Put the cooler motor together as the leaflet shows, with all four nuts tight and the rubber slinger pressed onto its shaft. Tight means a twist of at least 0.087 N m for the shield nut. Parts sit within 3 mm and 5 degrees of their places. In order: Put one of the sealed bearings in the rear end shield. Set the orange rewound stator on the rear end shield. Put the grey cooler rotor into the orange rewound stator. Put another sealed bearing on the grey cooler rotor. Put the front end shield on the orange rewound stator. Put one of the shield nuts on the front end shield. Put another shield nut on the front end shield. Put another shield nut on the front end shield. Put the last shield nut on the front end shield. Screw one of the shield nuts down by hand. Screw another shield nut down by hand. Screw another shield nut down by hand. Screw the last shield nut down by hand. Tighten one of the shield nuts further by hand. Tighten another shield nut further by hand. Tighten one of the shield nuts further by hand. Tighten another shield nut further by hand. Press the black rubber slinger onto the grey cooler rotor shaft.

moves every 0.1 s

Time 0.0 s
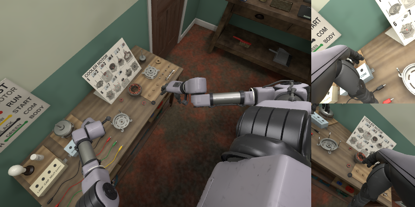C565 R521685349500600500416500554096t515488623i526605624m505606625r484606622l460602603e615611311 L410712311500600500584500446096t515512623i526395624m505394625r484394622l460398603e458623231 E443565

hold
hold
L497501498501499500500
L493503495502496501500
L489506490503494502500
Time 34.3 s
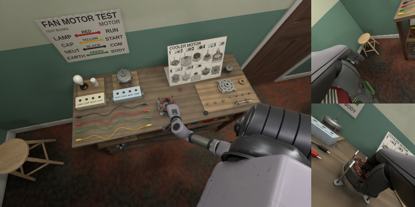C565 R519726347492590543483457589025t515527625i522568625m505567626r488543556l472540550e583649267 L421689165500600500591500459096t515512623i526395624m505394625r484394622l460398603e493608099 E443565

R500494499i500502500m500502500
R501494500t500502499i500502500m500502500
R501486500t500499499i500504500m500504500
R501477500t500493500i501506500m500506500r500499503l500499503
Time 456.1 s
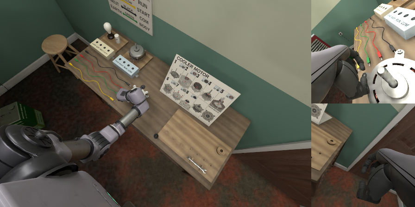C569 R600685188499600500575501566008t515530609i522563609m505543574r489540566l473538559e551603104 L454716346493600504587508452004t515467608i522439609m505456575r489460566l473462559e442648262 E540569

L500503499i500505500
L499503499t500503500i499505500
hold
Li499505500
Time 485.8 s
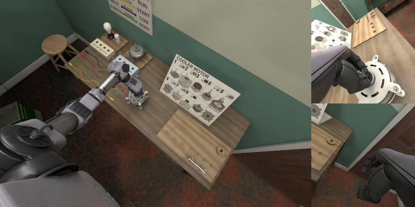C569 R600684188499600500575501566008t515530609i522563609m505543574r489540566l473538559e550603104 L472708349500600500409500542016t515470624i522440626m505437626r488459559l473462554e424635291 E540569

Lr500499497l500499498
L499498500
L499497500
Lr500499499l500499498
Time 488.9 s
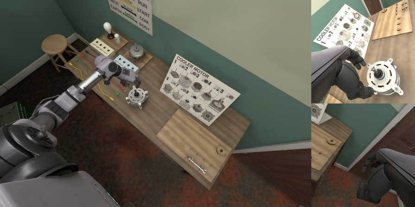C569 R600684188499600500575501566008t515530609i522563609m505543574r489540566l473538559e551603104 L464690356499600500400499493059t514490624i524416625m505416625r489460566l473462559e400627288 E540569

L476486522501458499500
L484490515501466499500
L491494509501476500500
L496497505501486500500
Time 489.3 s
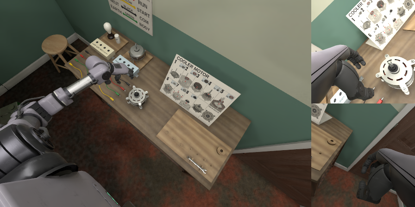C569 R600685188499600500575501566008t515530609i522563609m505543574r489540566l473538559e551603104 L457685362500600500416500446062t514491624i524415625m505414625r489460566l473462559e391622285 E540569

hold
hold
L499501500500500500500
hold
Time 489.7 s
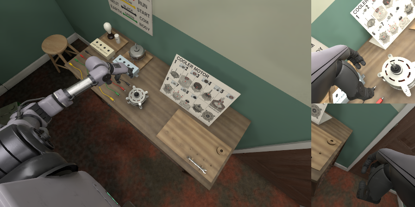C569 R600685188499600500575501566008t515530609i522563609m505543574r489540566l473538559e551603104 L456685363500600500419500442062t514491624i524415625m505414625r489460566l473462559e391622284 E540569

hold
hold
hold
hold
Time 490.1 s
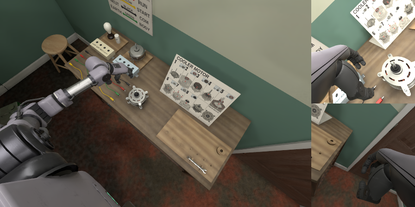C569 R600685188499600500575501566008t515530609i522563609m505543574r489540566l473538559e551603104 L456685363500600500419500442062t514491624i524415625m505414625r489460566l473462559e391622284 E540569

hold
hold
hold
hold
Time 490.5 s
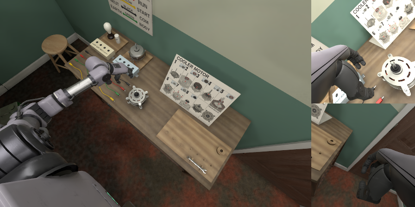C569 R600685188499600500575501566008t515530609i522563609m505543574r489540566l473538559e551603104 L456685363500600500418500442062t514491624i524415625m505414625r489460566l473462559e391622284 E540569

done
